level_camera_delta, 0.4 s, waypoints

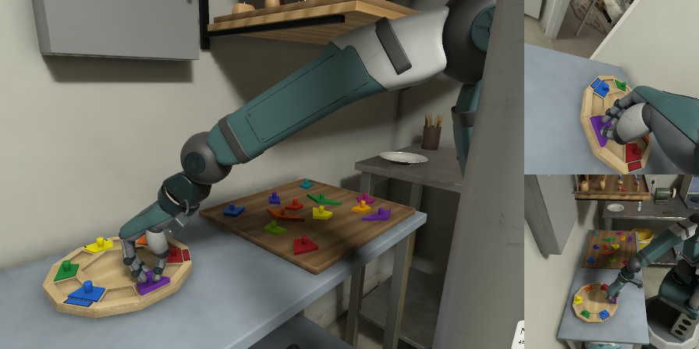R -186 323 507, 2 100 7, -97 1 25, 5, tips 15 36 124, 24 55 125, 6 58 125. Base. Camera 367, 0 28 96, 100 -1 0

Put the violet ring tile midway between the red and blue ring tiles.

R492504507499501499495t501504500i500498499m500498499 B500500500
